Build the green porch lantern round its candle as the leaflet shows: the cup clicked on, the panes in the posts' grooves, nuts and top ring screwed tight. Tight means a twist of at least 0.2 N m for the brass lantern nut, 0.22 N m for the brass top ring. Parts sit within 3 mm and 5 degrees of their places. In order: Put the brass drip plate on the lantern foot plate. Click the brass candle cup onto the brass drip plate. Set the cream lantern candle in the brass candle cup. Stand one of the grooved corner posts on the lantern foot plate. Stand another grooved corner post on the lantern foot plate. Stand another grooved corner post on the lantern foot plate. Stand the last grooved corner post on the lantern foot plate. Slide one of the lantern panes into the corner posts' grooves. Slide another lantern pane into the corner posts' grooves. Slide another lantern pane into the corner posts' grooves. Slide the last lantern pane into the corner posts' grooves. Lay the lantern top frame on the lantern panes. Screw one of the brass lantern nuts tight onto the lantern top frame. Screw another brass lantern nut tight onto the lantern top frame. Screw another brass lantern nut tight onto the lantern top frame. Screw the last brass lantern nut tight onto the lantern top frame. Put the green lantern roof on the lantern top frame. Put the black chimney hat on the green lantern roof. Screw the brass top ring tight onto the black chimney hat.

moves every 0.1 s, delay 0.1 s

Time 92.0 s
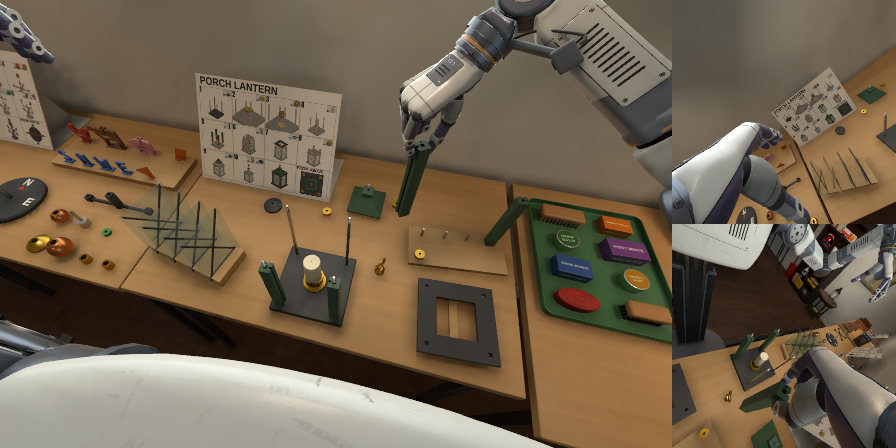C555 R532581343501600500407500463008t515529624i516560625m507545563r490542556l478542551e600557294 L400546335500600500476500403096t515512623i521394624m504394625r487393622l472396602e364563272 E514555

R481489495500480499500
R481490495500480500500e477484512
R481489495500480500500t503517495i503485495r500501500e479475509
R481489495500480500500e477472509
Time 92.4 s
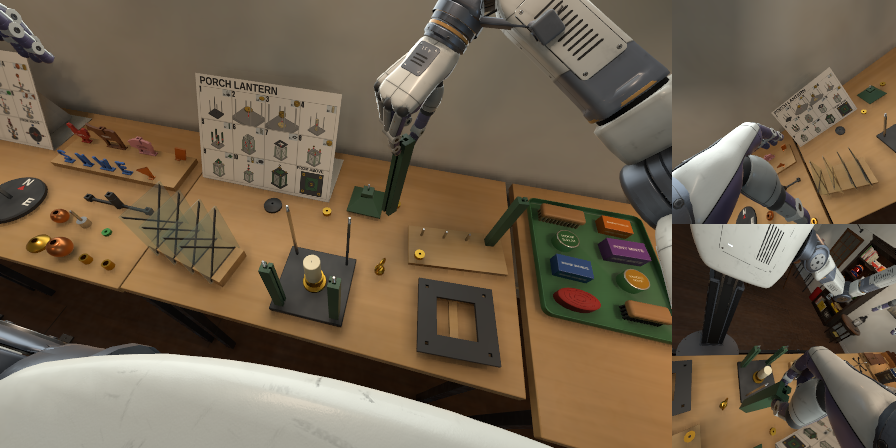C555 R524575340501600500423501436008t515529624i516560625m507545563r490542556l478542551e588549301 L400546335500600500476500403096t515512623i521394624m504394625r487393622l472396602e364563272 E514555

R481490494500481500500e478471507
R481492494500481500500e474478508
R481490495500481500500e473478506
R480493495500481500500e472484505
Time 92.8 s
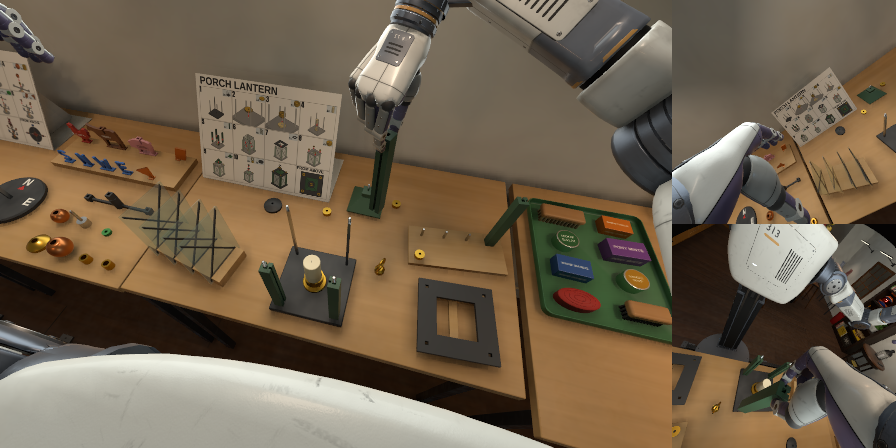C555 R517572338501600500441501419008t516529624i517561625m507545563r490543556l478542551e580542303 L400546335500600500476500403096t515512623i521394624m504394625r487393622l472396602e364563272 E514555

R480494494500481500500e471485505
R480499494500481500500e472486503
R485507495500483500500e477488502
R491514497500487499500e484493501
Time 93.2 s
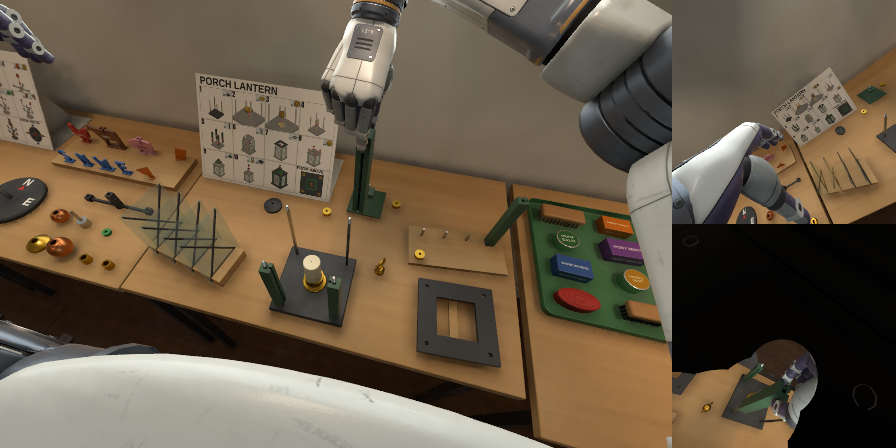C555 R508570336501600501466501406008t516530624i517561625m507545563r490543556l478542551e569535305 L400547335500600500476500403096t515512623i521394624m504394625r487393622l472396602e364563272 E514555

R497511499500493500500e493498501
hold
R501501500
hold
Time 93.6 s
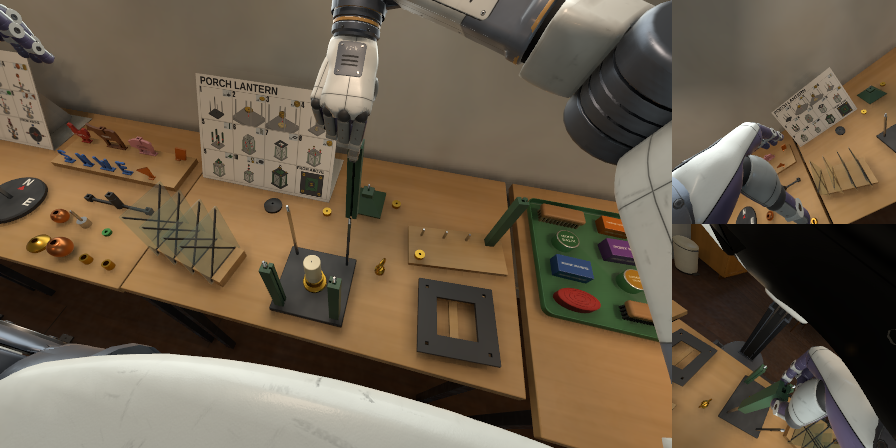C555 R506574335501600501478501402008t516530624i517561625m507545563r490543556l478542551e565534305 L400547335500600500476500403096t515512623i521394624m504394625r487393622l472396602e364563272 E514555

hold
R498500499
R496501497
hold
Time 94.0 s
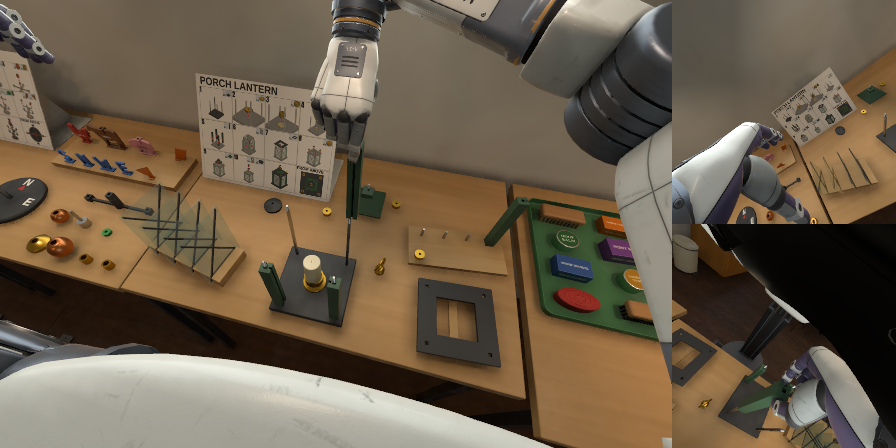C555 R506574335501600501478501403008t516530624i517561625m507545563r490543556l478542551e565534306 L400547335500600500476500403096t515512623i521394624m504394625r487393622l472396602e364563272 E514555

hold
hold
hold
hold
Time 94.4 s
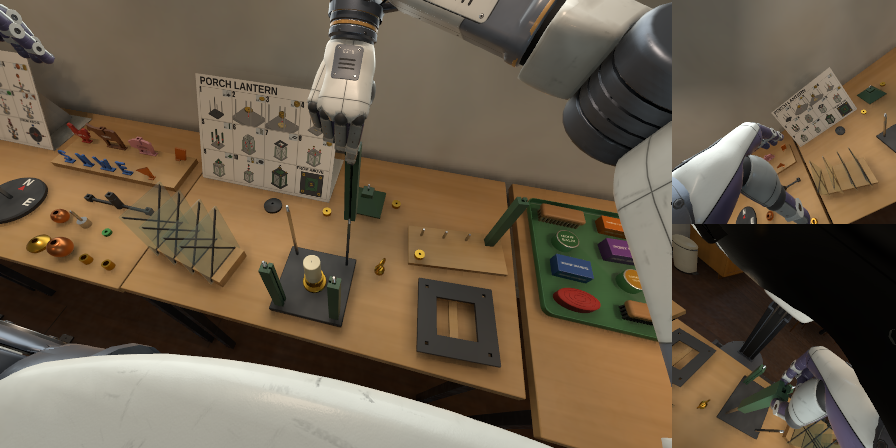C555 R505575335501600501478501403008t516530624i517561625m507545563r490543556l478542551e565534306 L400547335500600500476500403096t515512623i521394624m504394625r487393622l472396602e364563272 E514555

hold
R500502500
R500503500
R500504500
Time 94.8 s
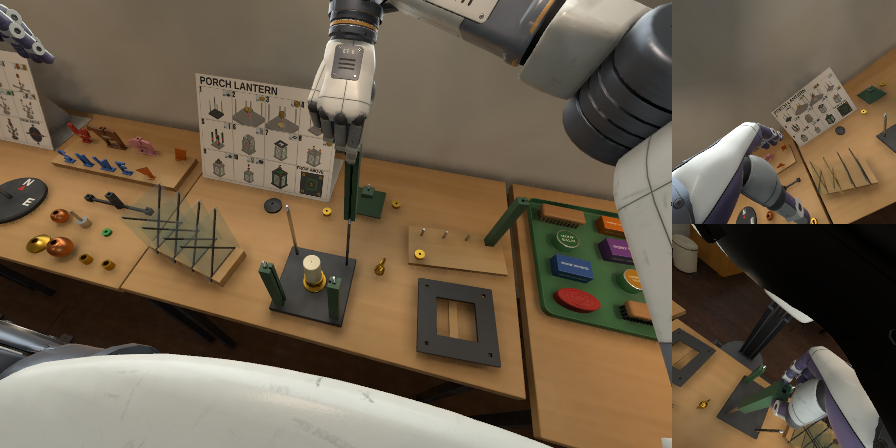C555 R505575335501600501478501403008t516530624i517561625m507545563r490543556l478542551e565535306 L400547335500600500476500403096t515512623i521394624m504394625r487393622l472396602e364563272 E514555

R500503500
R500503500
R500503500
R500505500
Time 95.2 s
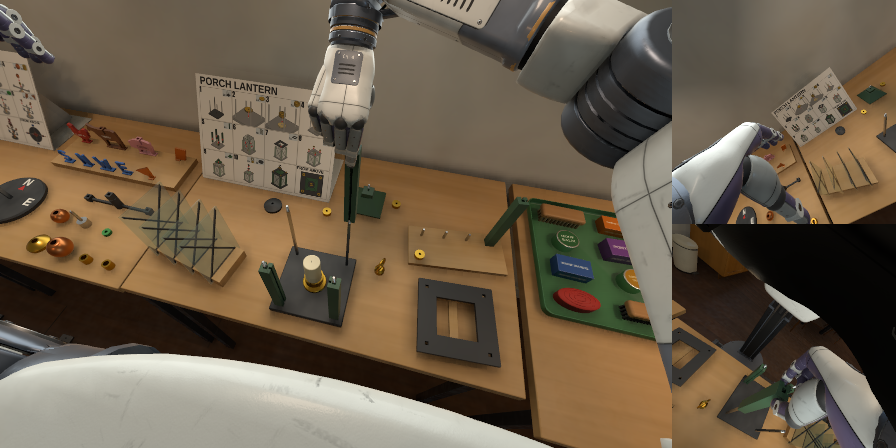C555 R505576335501600501478501403008t516530624i517561625m507545563r490543556l478542551e565535306 L400547335500600500476500403096t515512623i521394624m504394625r487393622l472396602e364563272 E514555

R500506500
R500506500
R501505500
R501506500
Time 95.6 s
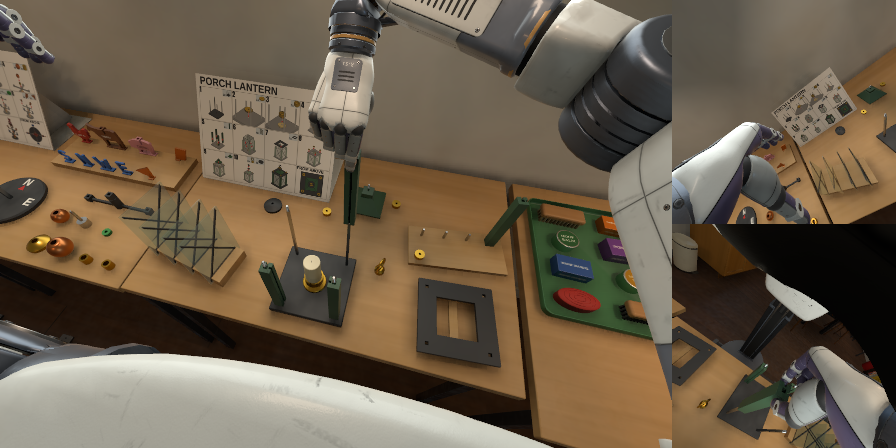C555 R505579335501600501478501403008t516530624i517561625m507545563r490543556l478542551e565537306 L400547335500600500476500403096t515512623i521394624m504394625r487393622l472396602e364563272 E514555

R500506500
R500506500
R500506500
R500505500
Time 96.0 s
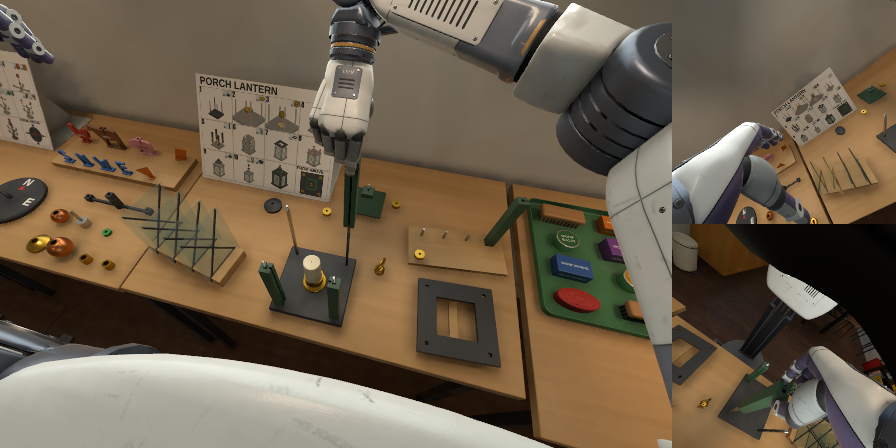C555 R505581335501600501478501403008t516530624i517561625m507545563r490543556l478542551e566538306 L400547335500600500476500403096t515512623i521394624m504394625r487393622l472396602e364563272 E514555

R500504500
hold
hold
hold
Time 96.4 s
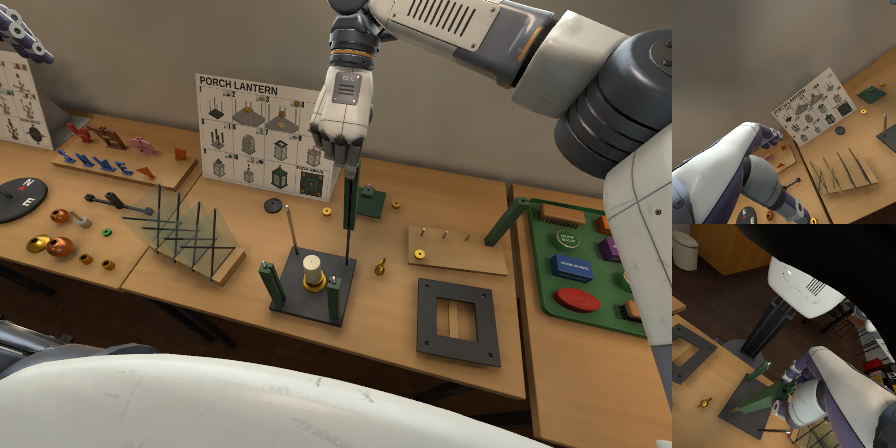C555 R505583335501600501478501403008t516530624i517561625m507545563r490543556l478542551e566539306 L400547335500600500476500403096t515512623i521394624m504394625r487393622l472396602e364563272 E514555

R500510500e501502500
R500521500t503516495e501507501
R501531500e503515501
R501538501500501500500e502520502
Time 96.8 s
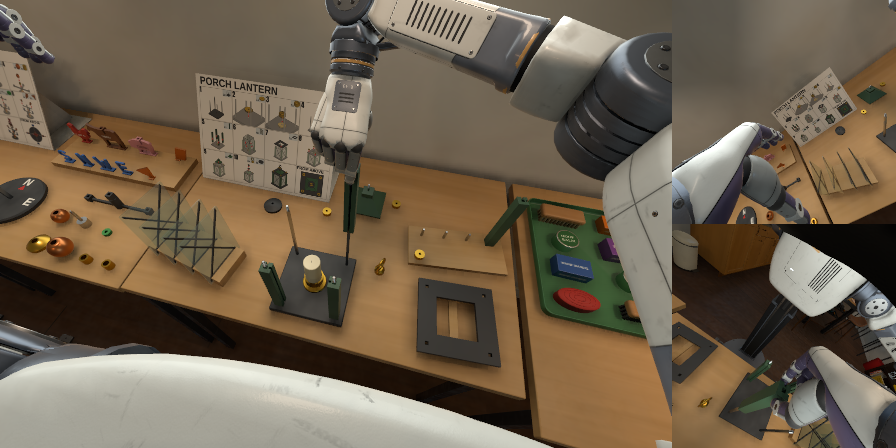C555 R505587335501600501478501403008t516530624i517561625m507545563r490543556l478542551e566540306 L400547335500600500476500403096t515512623i521394624m504394625r487393622l472396602e364563272 E514555

R501542502e501520501
R500542501500501500500
R500542500
R500542500
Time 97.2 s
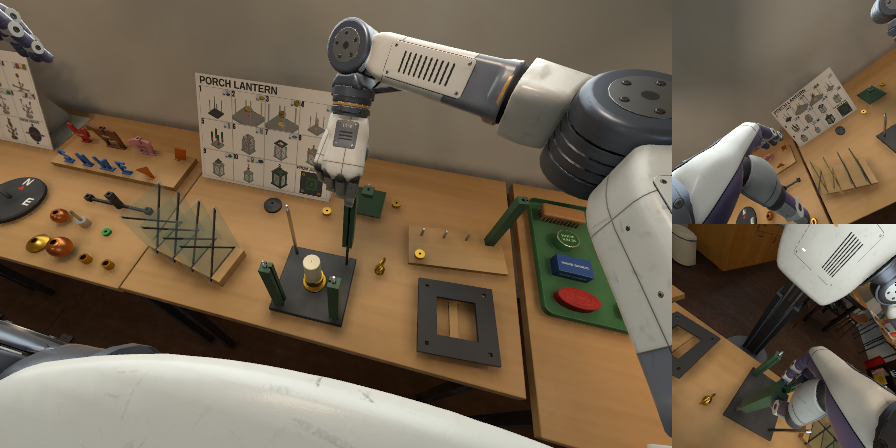C555 R505603335501600500477501403008t517530624i517561625m507545563r490543556l478542551e566548307 L400546335500600500476500403096t515512623i521394624m504394625r487393622l472396602e364563272 E514555

R500543500e497530499
R500541500e496529498
R500531500
R500520500
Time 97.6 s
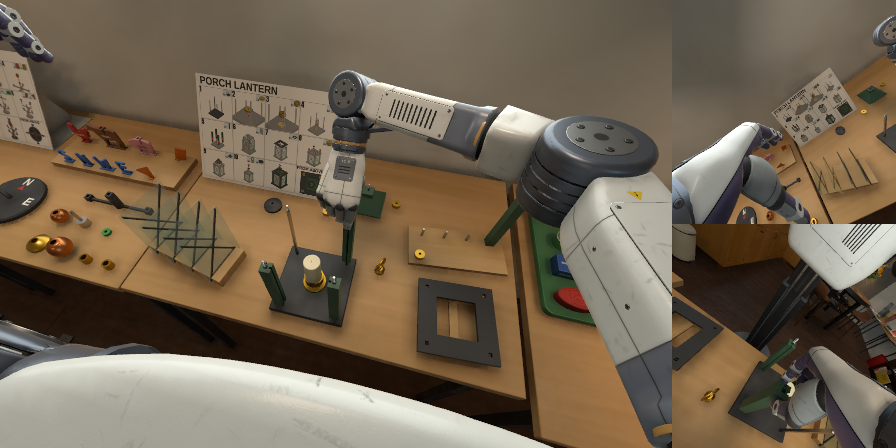C555 R505621335501600500476500403008t516530624i517561625m507545563r490543556l478542551e565560307 L400547335500600500476500403096t515512623i521394624m504394625r487393622l472396602e364563272 E514555

R501510500
R501506500
hold
hold
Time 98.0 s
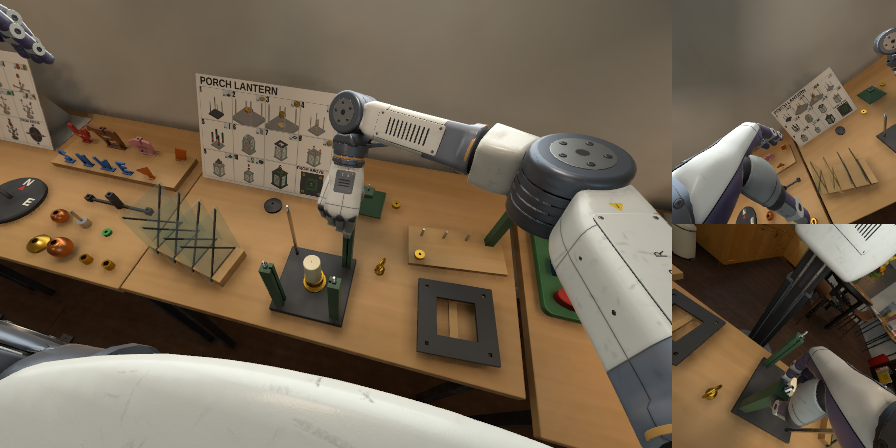C555 R506627335501600500476501403008t516530624i517561625m507545563r490543556l478542551e564564306 L400547335500600500476500403096t515512623i521394624m504394625r487393622l472396602e364563272 E514555

R500500500
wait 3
Rt502514496i501486495
Rt501506499i500494499
Rt500499500i500501500
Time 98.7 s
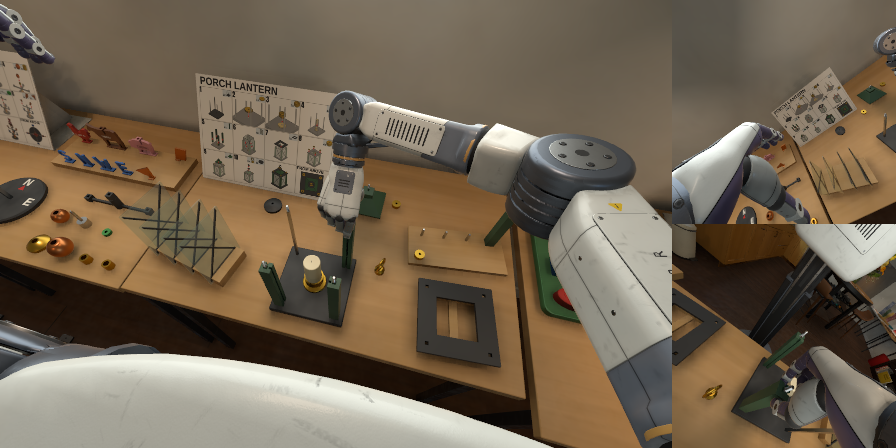C555 R505627335501600501476501403008t516529624i516561625m507545563r490543556l478542551e564564306 L400547335500600500476500403096t515512623i521394624m504394625r487393622l472396602e364563272 E514555

Rt500497500i501503500
Rt500496500i501505500
Rt500492500i500510500m500500503r500498503l501498502
Rt499494500i499509500m500498507r500497504l500499503
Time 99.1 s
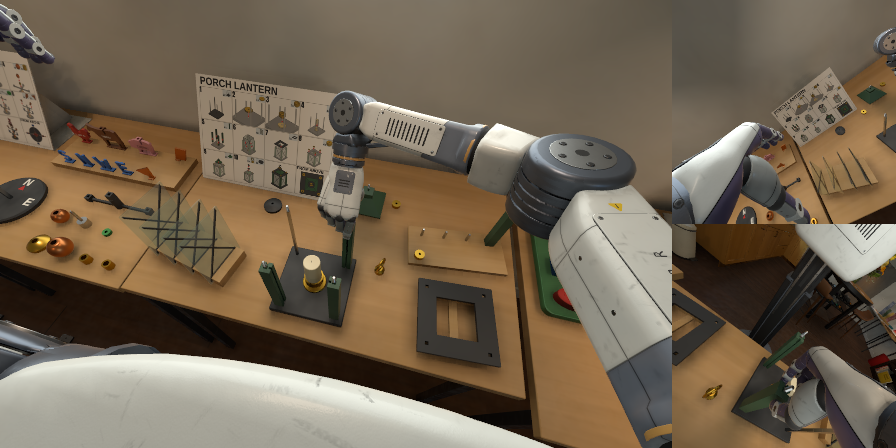C555 R505627335501600501476501403013t516526624i517564625m507545563r490543556l478542551e564564306 L400547335500600500476500403096t515512623i521394624m504394625r487393622l472396602e364563272 E514555

Rt499497500m500498508r500498507l501498506
Ri499501500m500499507l500500504
R500495500i499500500m500501505r500499503l500500502
R500488500r500500502l500500502
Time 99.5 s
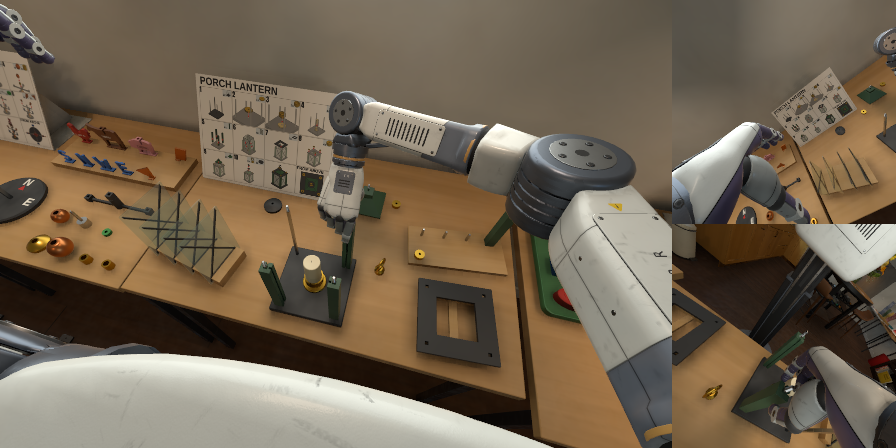C555 R505627335501600501476501403021t515521624i515572625m507543572r490541563l478540557e564564306 L400547335500600500476500403096t515512623i521394624m504394625r487393622l472396602e364563272 E514555

R500475500r500500502
R501466500500501500500t500499500i500501500r500500502
R515472502500507500500r500500502l501500501e520483499
R532487506500514500500
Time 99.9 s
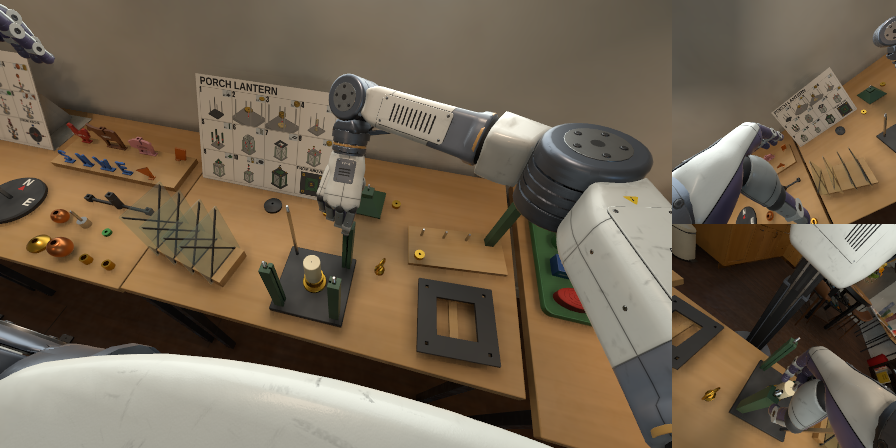C555 R506616335501600501475501403022t515521624i515573625m507544574r490540565l478540558e569558306 L400547335500600500476500403096t515512623i521394624m504394625r487393622l472396602e364563272 E514555

R544499508500518500500
R547501509500519500500l500499501
R546501508500519500500
R544501508499519500500e539500483
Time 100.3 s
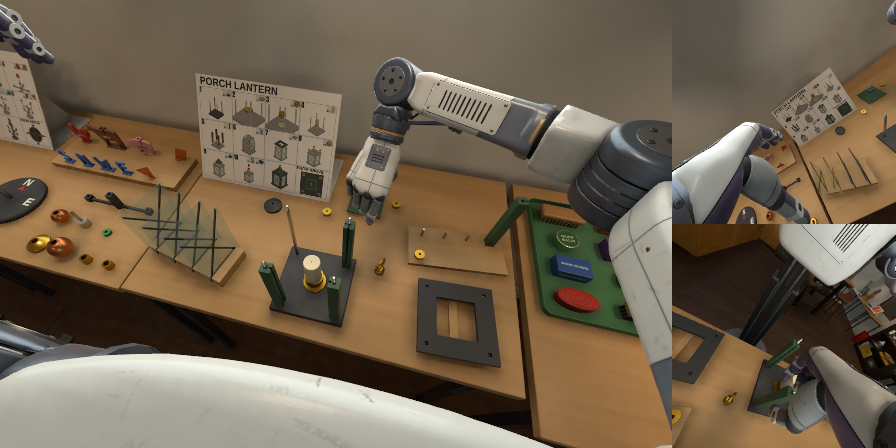C555 R523615338501600501451501413023t515521624i515573626m507544574r490540566l479539559e586558301 L400547335500600500476500403096t515512623i521394624m504394625r487393622l472396602e364563272 E514555

R543502508500519500500e537498482
R544502508500519500500e535498481
R545501508500519500500e533500480
R545501508500519501500e530499481
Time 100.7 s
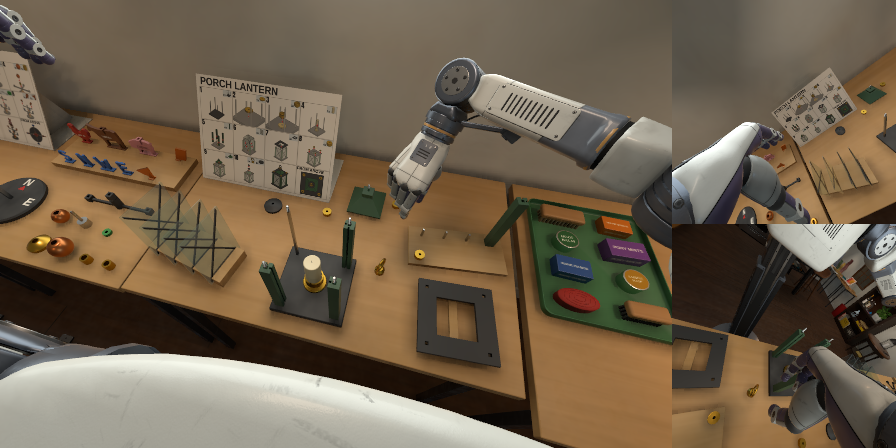C555 R542615342501600500429501429023t515521624i515573626m507544574r490540566l478539560e601558294 L400547335500600500476500403096t515512623i521394624m504394625r487393622l472396602e364564272 E514555

R544501508500520500500
R544501508500520500500
R544501509500519500500
R545502508500519500500
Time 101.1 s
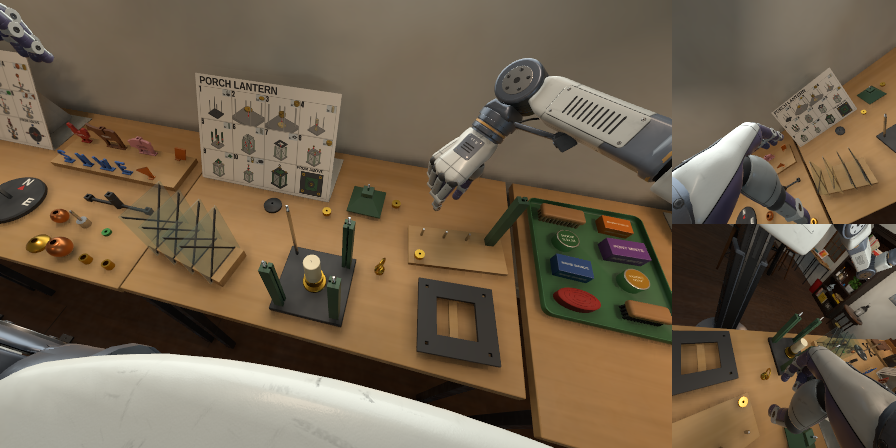C555 R560615345501600500412501452023t515521624i515573626m507544574r490540566l478539560e611558286 L400546335500600500476500403096t515512623i521394624m504394625r487393622l472396602e364563272 E514555

R545502508500519500500e518500483
R544501508500519500500e516497484
R545501508500519500500e514497486
R544502509501519500500
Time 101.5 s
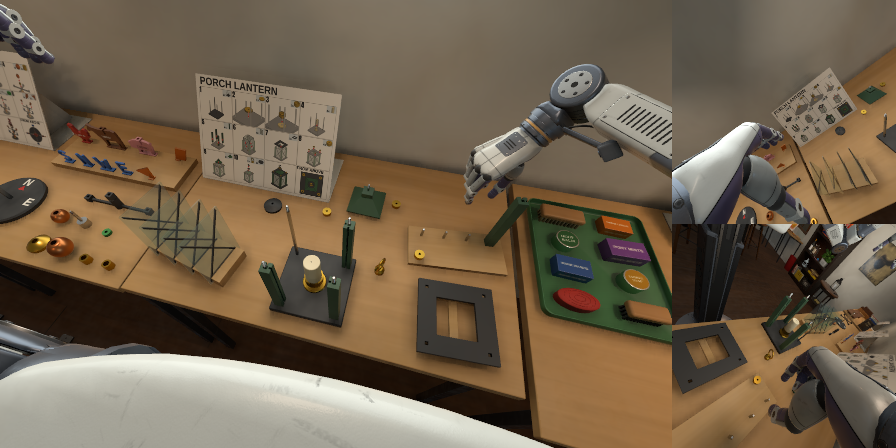C555 R576616348500600499403500474023t515521624i515573626m507544574r490540566l478539560e617558280 L400547335500600500476500403096t515512623i521394624m504394625r487393622l472396602e364563272 E514555

R545502509501519500500
R544502508500519500500
R538504506500516500500
R528507505500512499500
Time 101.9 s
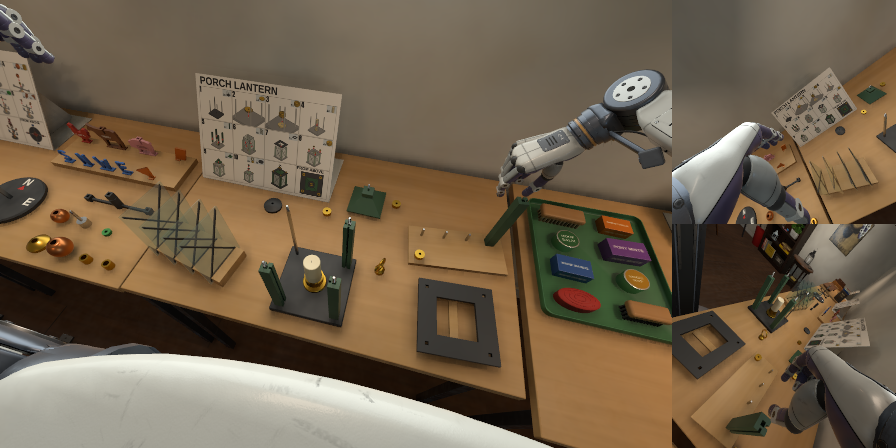C555 R597617352500600500400500505023t515521624i515573626m507544574r490540566l478539560e622559274 L400547335500600500476500403096t515512623i521394624m504394625r487393622l472396602e364563272 E514555

R516506503500507499500
R506503502
hold
hold
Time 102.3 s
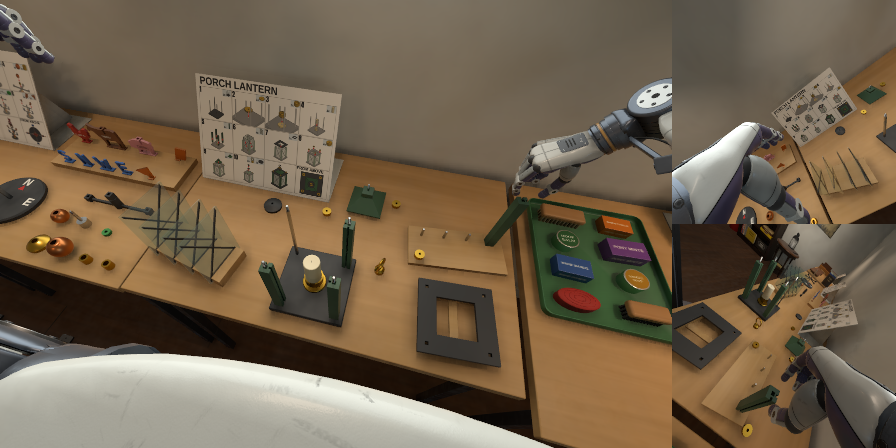C555 R603619353500600499401500513023t515521624i515573626m507544574r490540566l478539560e622560274 L400547335500600500476500403096t515512623i521394624m504394625r487393622l472396602e364563272 E514555

hold
R500506500
R500513500500501500500
R500518500e498505501
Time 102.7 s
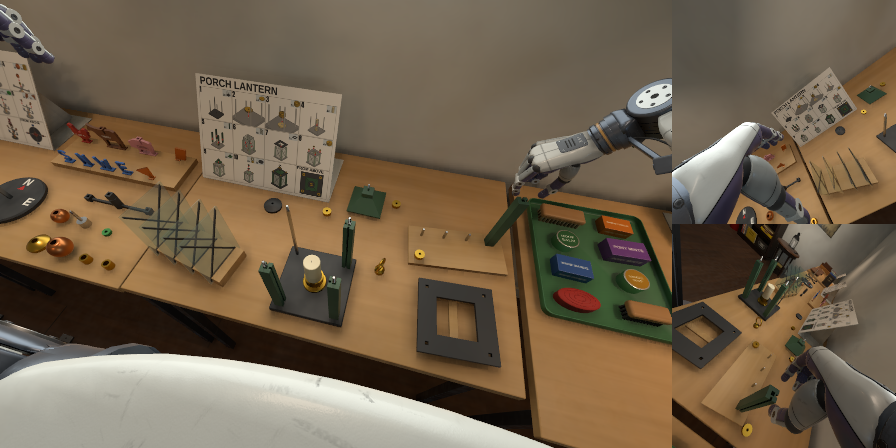C555 R603620353500600500401501513023t515521624i515573626m507544574r490540566l478539560e622560274 L400547335500600500476500403096t515512623i521394624m504394625r487393622l472396602e364563272 E514555

R500519500
R500515500
R500510500
hold
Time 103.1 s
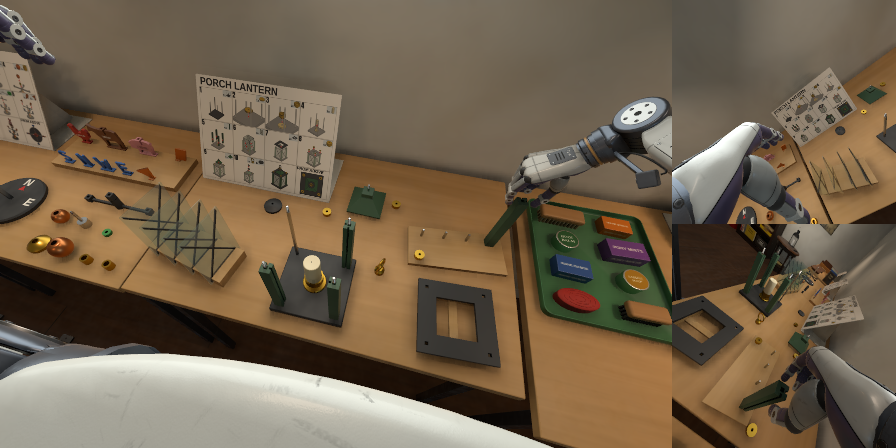C555 R603628353500600499401500514023t515521624i515573626m507544574r490540566l478539560e621563275 L400547335500600500476500403096t515512623i521394624m504394625r487393622l472396602e364564272 E514555

hold
hold
R500500500t500505500i500495500
hold
Ri500494500
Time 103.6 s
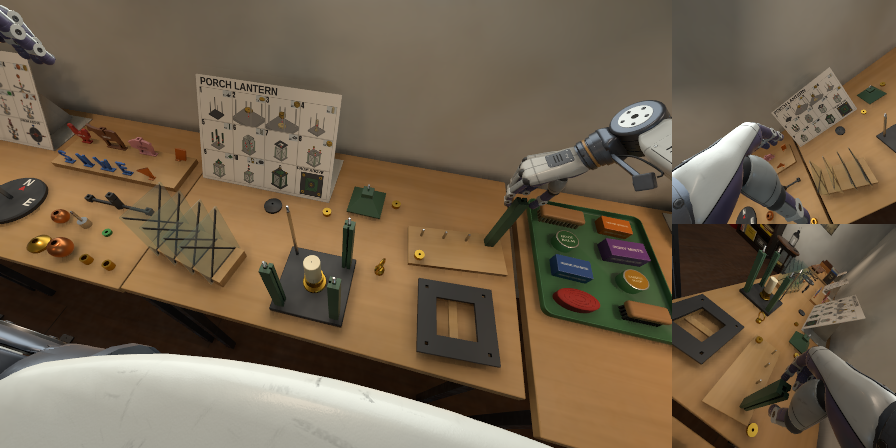C555 R603628353500600500401500514019t515523624i515571626m507544574r490540566l478539560e621564275 L400547335500600500476500403096t515512623i521394624m504394625r487393622l472396602e364564272 E514555

Rt500504500i500494500
Ri500494500
Rt499503500i500494500
Rt499504500i500494500
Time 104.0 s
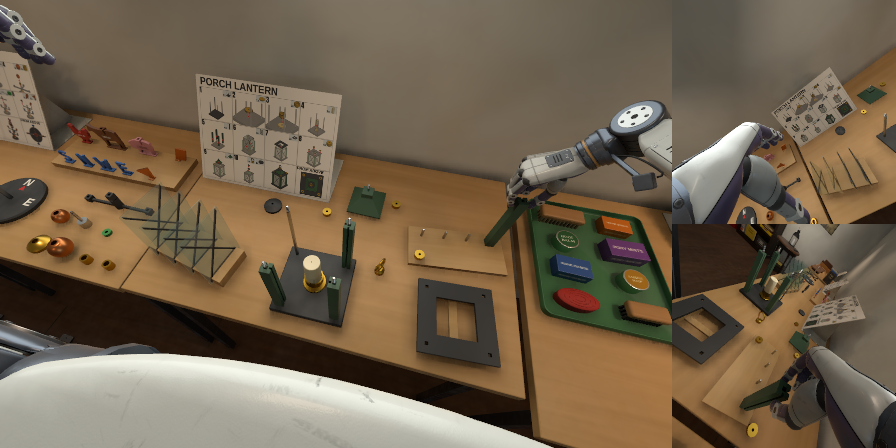C555 R603628353500600500401500514011t516527624i515564626m507544574r490540566l478539560e621564275 L400547335500600500476500403096t515512623i521394624m504394625r487393622l472396602e364564272 E514555

Ri501494500
Rt501504499i501495498
Rt502510497i502489496m500500498r500500497l501501498
R500498500t502517495i503484494m500500497
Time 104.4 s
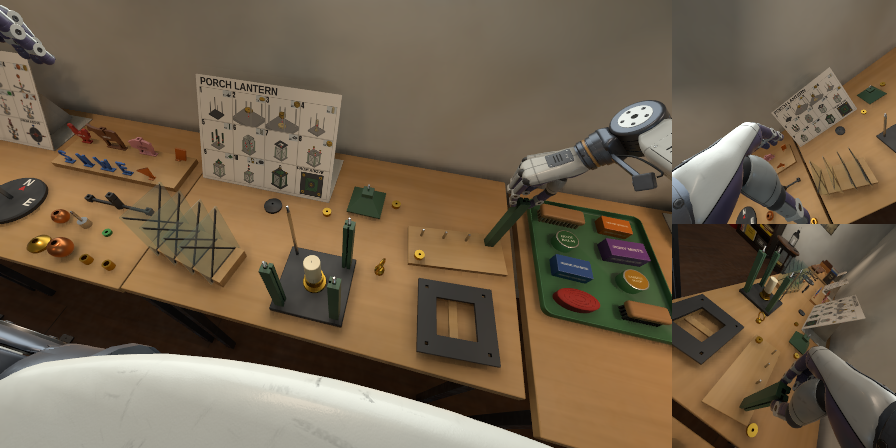C555 R603628353500600500401500514009t515528625i516561626m507544574r490540566l478539560e621564275 L400547335500600500476500403096t515512623i521394624m504394625r487393622l472396602e364564272 E514555

R500493500r500500497l501500497
R500482500t501518495i502483494m500500497r500500497l501500497
R500471500m500500497r500500497
R500472500m500500497r500500497l500500498
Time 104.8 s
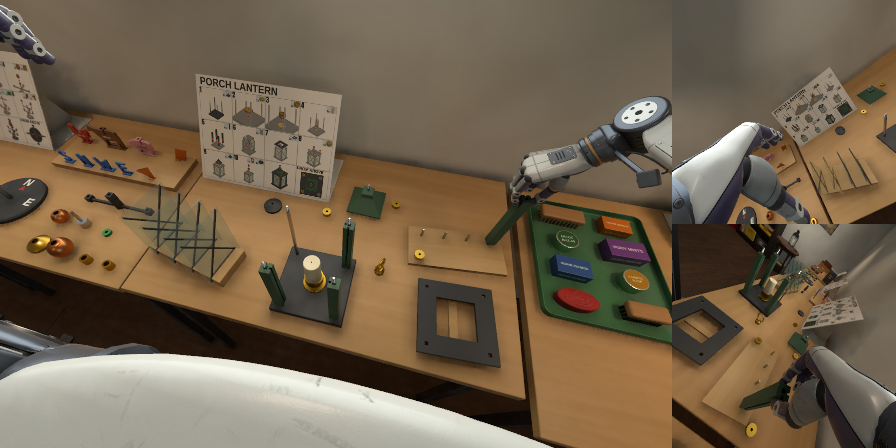C555 R603625353500600500401500514008t515529624i516560625m507544571r490540563l479539556e621562274 L400547335500600500476500403096t515512623i521394624m504394625r487393622l472396602e364564272 E514555

R500484500t502517495m500500497r500500497l500500498
hold
Rm500500497r500501497l500501498
hold
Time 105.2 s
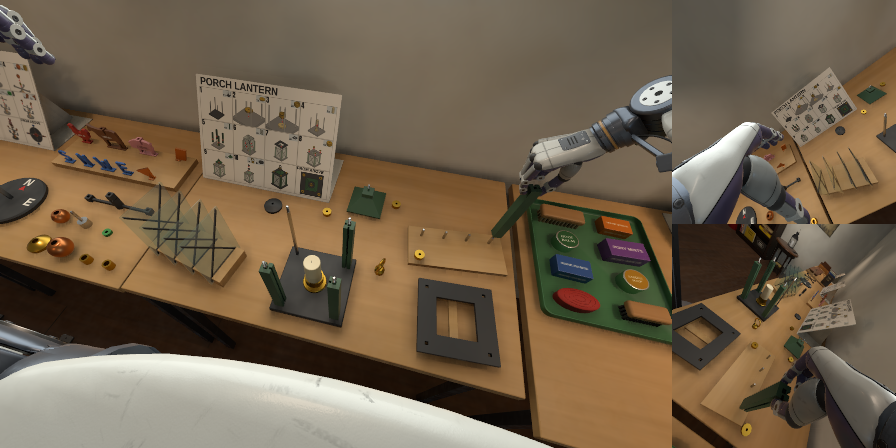C555 R603618353500600500401501514008t515529624i515560625m507544567r490540559l479539554e622559274 L400547335500600500476500403096t515512623i521394624m504394625r487393622l472396602e364564272 E514555

R496499500500501500500m500500497l500501498
R480491499500507500500e507492492
R463483498501514500500m500501498r500501499l500501499e513487484
R452477497501519500500e513486484
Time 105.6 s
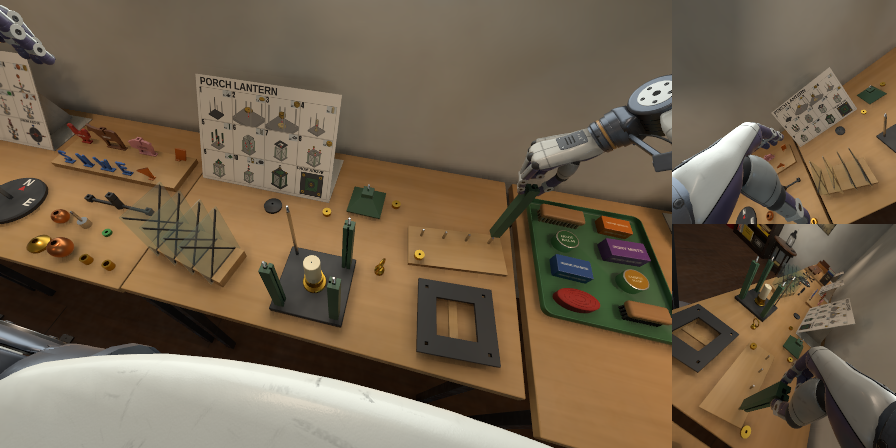C555 R598615353501600500402501520008t515529624i515560625m507544564r490541557l478541552e625556270 L400547335500600500476500403096t515512623i521394624m504394625r487393622l472396602e364563272 E514555

R449477497500520500500e509485487
R449477498500520500500i503484494r499501499e505483494
R450479498500519500500e501480498
R450479498500520501500
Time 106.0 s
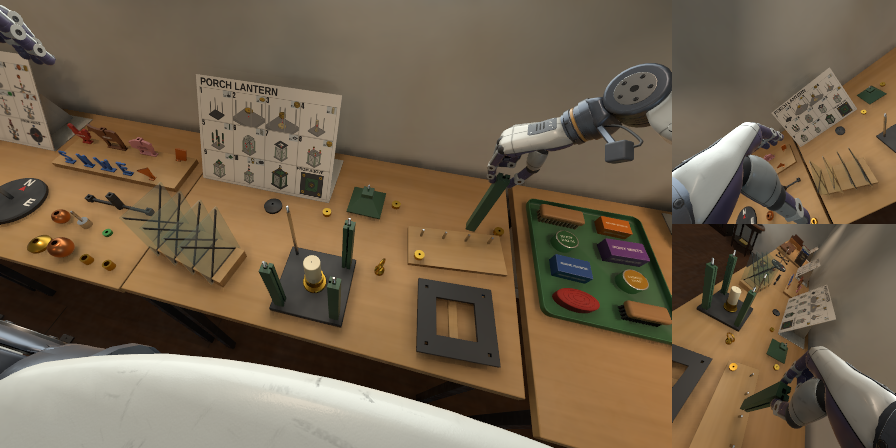C555 R580607352501600500410501544008t515529624i516560625m507545563r490542556l478541551e627552268 L400547335500600500476500403096t515512623i521394624m504394625r487393622l472396602e364564272 E514555

R450479498500520501500
R448479497500520500500
R448480497500519500500
R448480498500520500500e480470520
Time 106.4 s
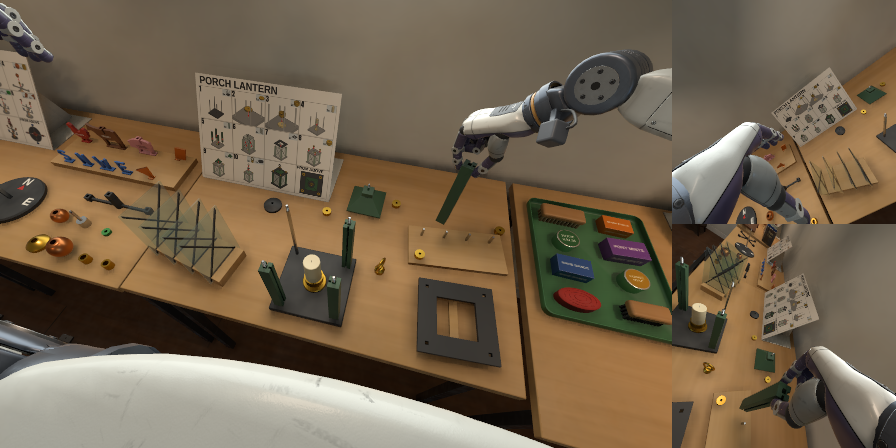C555 R556597351502600500428501569008t515529624i516560625m507545563r490542556l478541551e623539272 L400546335500600500476500403096t515512623i521394624m504394625r487393622l472396602e364563272 E514555

R449481498500520501500e476471522
R448481498500520501500e471471524
R449482497500520500500e465473526
R448481497500520500500e459473527
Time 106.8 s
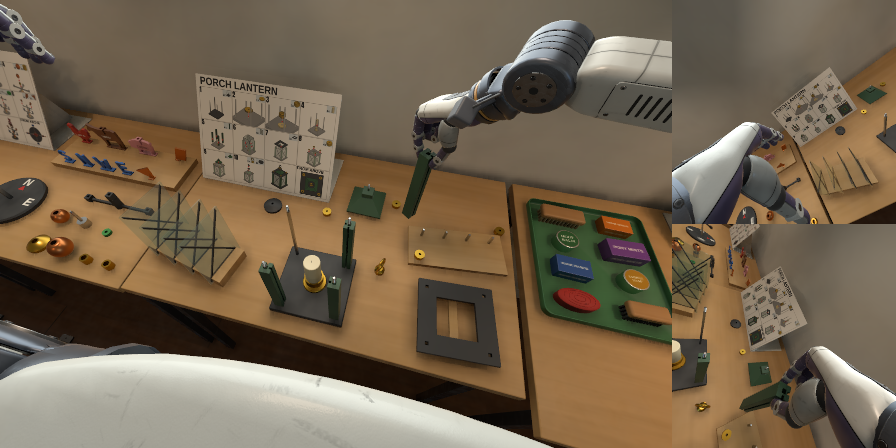C555 R535590350501600499450501587008t515529624i516560625m507545563r490542556l478541551e611528282 L400547335500600500476500403096t515512623i521394624m504394625r487393622l472396602e364563272 E514555

R448482497500520500500e456477526
R448482496500520500500t503518494r500501500e451477524
R448482496500520500500e447477521
R448481496500520500500e443478518
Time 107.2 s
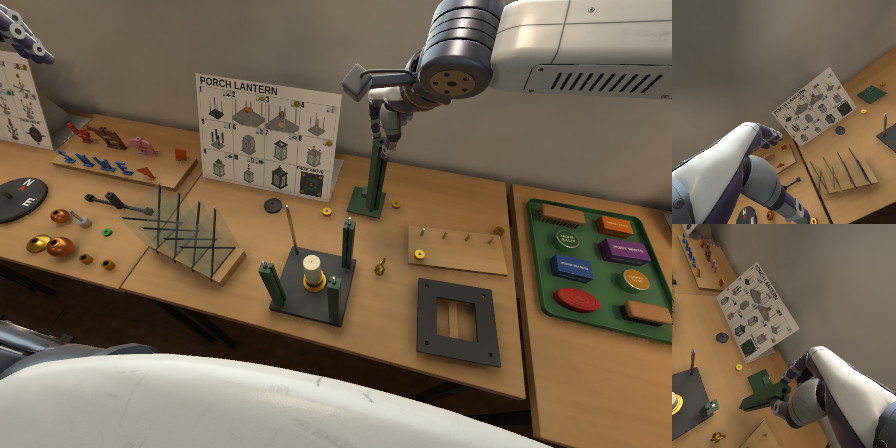C555 R513582348501600499476501597008t516529624i516560625m507545563r490542556l478541551e591518292 L400547335500600500476500403096t515512623i521394624m504394625r487393622l472396602e364563272 E514555

R448481495500520500500e440481515
R448482494500520500500e439483511
R449484493500519500500e440493510
R449486493500519500500e442510513
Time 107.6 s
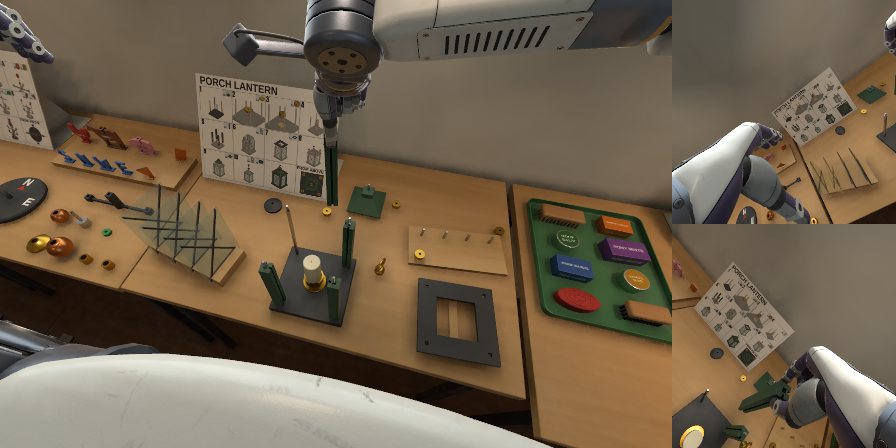C555 R492575347501600499505501600008t516530624i516561625m507545563r490543556l478541551e566512297 L400547335500600500476500403096t515512623i521394624m504394625r487393622l472396602e364563272 E514555

R452490493500518500500e445518512
R466501495500513500500e460520509
R482510497500507500500e479519507
R495509499500503500500e493514505
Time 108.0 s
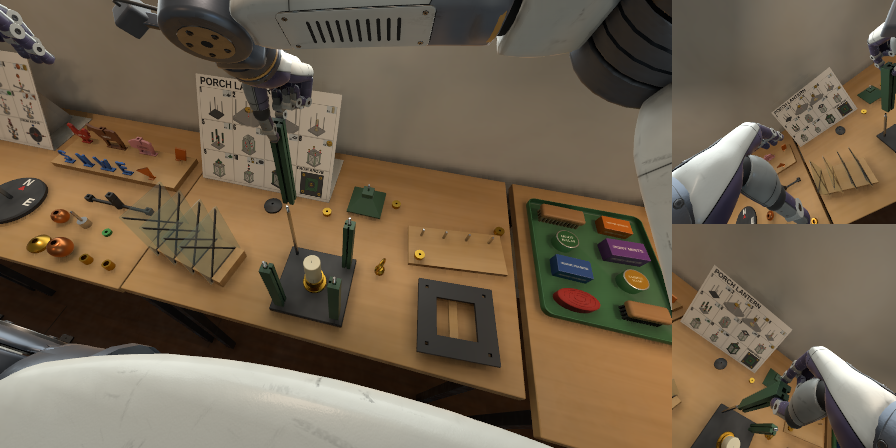C555 R475573344501600498526501597008t516530624i516561625m507545563r490543556l478541551e550519302 L400547335500600500476500403096t515512623i521394624m504394625r487393622l472396602e365563272 E514555

R500503499
hold
hold
hold
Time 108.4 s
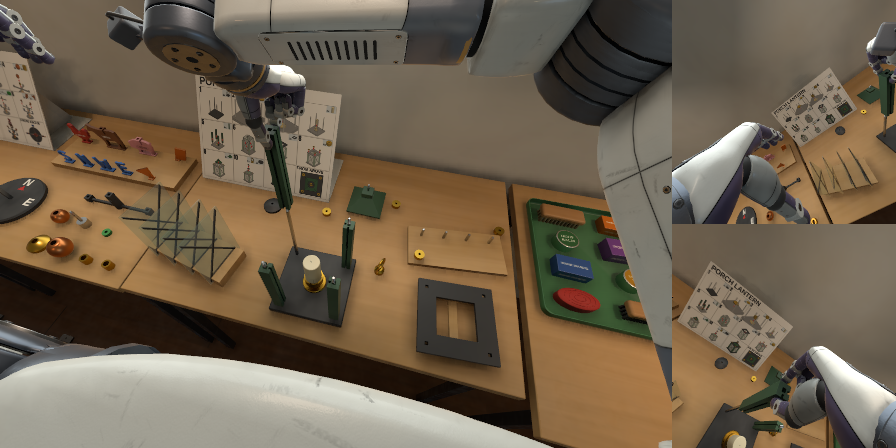C555 R474574344500600498528501596008t516530624i516561625m507545563r490543556l478541551e549521302 L400547335500600500476500403096t515512623i521394624m504394625r487393622l472396602e364563272 E514555

hold
R501501503
R501502504
R501502503
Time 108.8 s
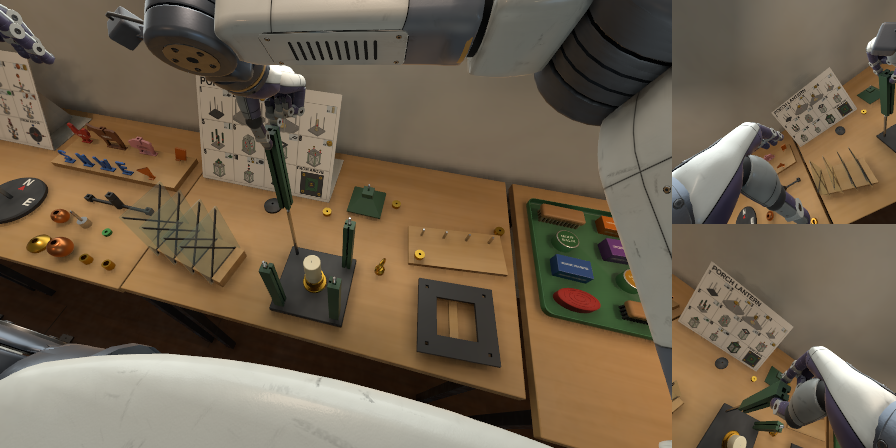C555 R474574344501600498528501596008t516530624i516561625m507545563r490543556l478541551e549521302 L400547335500600500476500403096t515512623i521394624m504394625r487393622l472396602e364563272 E514555

hold
hold
hold
Rt501516495
hold
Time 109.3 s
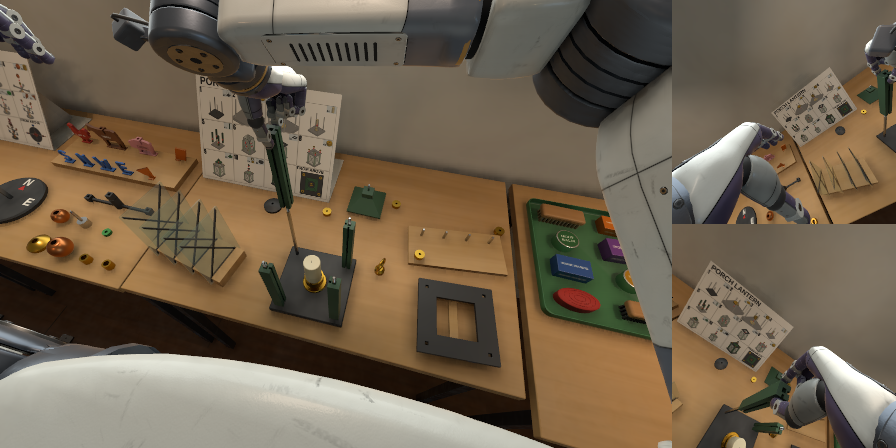C555 R475575345501600498528501596008t516530624i516561625m507545563r490543556l478541551e549521302 L400547335500600500476500403096t515512623i521394624m504394625r487393622l472396602e364563272 E514555

R499500500
R499501500
R499502499
R500503500
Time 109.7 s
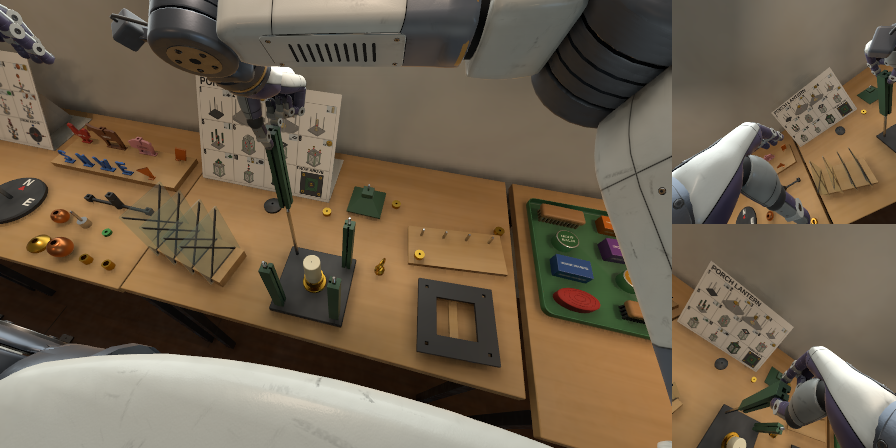C555 R474575345501600498528501596008t516530624i516561625m507545563r490543556l478541551e549521302 L400547335500600500476500403096t515512623i521394624m504394625r487393622l472396602e364563272 E514555

R500504500
R500504500
R500504500
R500504500
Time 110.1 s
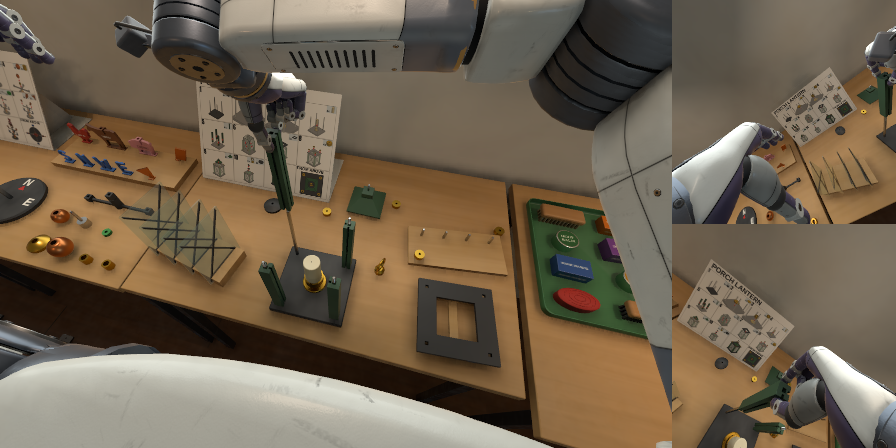C555 R474577345501600498528501596008t516530624i516561625m507545563r490543556l478541551e549522303 L400547335500600500476500403096t515512623i521394624m504394625r487393622l472396602e364563272 E514555

R500505500
R500506500
R500506500
R500506500
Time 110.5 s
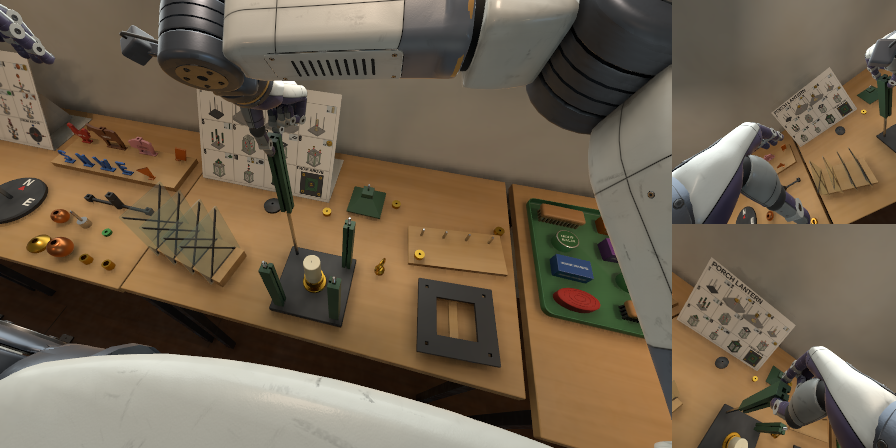C555 R474579345500600498528501596008t516530624i516561625m507545563r490543556l478541551e549523303 L400547335500600500476500403096t515512623i521394624m504394625r487393622l472396602e364563272 E514555

R500506500e501509503
R500506500e502513504
R500506500e502511503
R500505500e501507502
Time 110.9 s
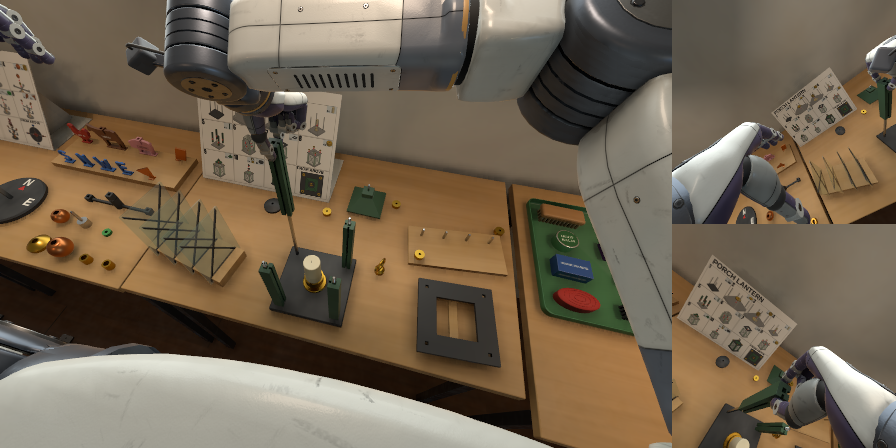C555 R474582345500600498527501596008t516530624i516561625m507545563r490543556l478541551e549527304 L400547335500600500476500403096t515512623i521394624m504394625r487393622l472396602e364563272 E514555

R500503500
hold
hold
R500500500
hold
